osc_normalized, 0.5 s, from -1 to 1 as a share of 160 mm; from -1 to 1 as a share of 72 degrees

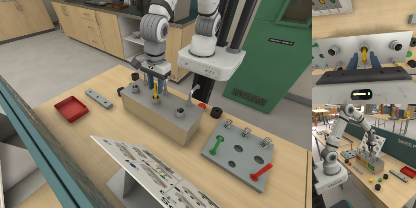R 554 30 202, 0 0 -100, 0 -100 0, 36. Base. Camera 903 322 556, -55 -46 -70, -63 78 -2

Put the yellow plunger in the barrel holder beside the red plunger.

[0.008, -0.004, -0.002, 0.000, 0.000, 0.000, 1.00, 0.000, 0.000, 0.000]
